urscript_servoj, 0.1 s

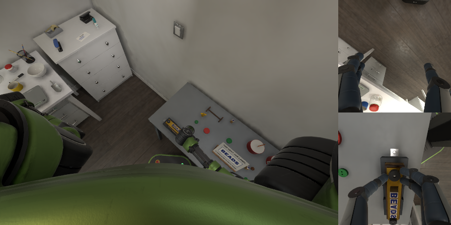R joints -42 -18 92 -41 -68 -92, 315 -100 68, -2 0 -100, -84 54 1, 24, tips 0 -23 145, 12 19 146, -12 18 145. L joints 65 31 64 -38 -110 -74, 251 741 262, 0 0 -100, -100 0 0, 126, tips 0 75 145, 12 -74 147, -12 -74 147. Torso joints 828. Base. Camera 90 7 1029, 39 3 -92, 8 -100 0
servoj([-0.7285, -0.3173, 1.6126, -0.7184, -1.1923, -1.6113]) # right
rq_move(206) # right
set_thumb([0.000, -0.023, 0.145]) # right
set_index([0.012, 0.019, 0.146]) # right
set_middle([-0.012, 0.018, 0.145]) # right
servoj([1.1374, 0.5480, 1.1247, -0.6715, -1.9254, -1.2966]) # left
rq_move(0) # left
set_thumb([0.000, 0.075, 0.145]) # left
set_index([0.012, -0.074, 0.147]) # left
set_middle([-0.012, -0.074, 0.147]) # left
set_torso([0.828])
set_base([0.000, 0.000, 0.0000])

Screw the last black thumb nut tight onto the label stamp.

servoj([-0.6320, -0.4000, 1.6681, -0.5782, -0.7704, -2.1843]) # right
rq_move(217) # right
set_thumb([0.000, -0.020, 0.146]) # right
set_index([0.012, 0.016, 0.147]) # right
set_middle([-0.012, 0.017, 0.147]) # right
servoj([1.1370, 0.5499, 1.1210, -0.6712, -1.9241, -1.2951]) # left
